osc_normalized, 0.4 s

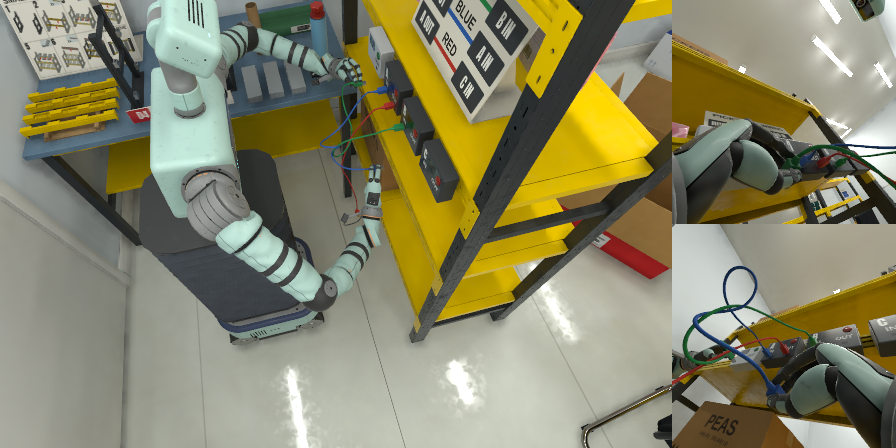R 468 -29 904, 34 94 -8, 17 3 99, 9, tips 12 28 105, 19 49 105, 3 50 106. L 479 218 1028, 24 -96 -15, -21 10 -97, 9, tips 13 -28 104, 19 -49 106, 4 -50 105. Base. Camera 229 -717 1829, 8 50 -86, 97 -23 -5

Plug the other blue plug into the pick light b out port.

[0.000, 0.018, 0.006, 0.022, -0.047, -0.001, 1.00, 0.000, 0.000, 0.000, 0.000, 0.000, 0.000, 0.000, 0.000, 0.000, 0.049, 0.010, 0.170, -0.090, -0.238, 0.145, 1.00, 0.000, 0.000, 0.000, 0.000, 0.000, 0.000, 0.000, 0.000, 0.000, 0.000, 0.000, 0.000]
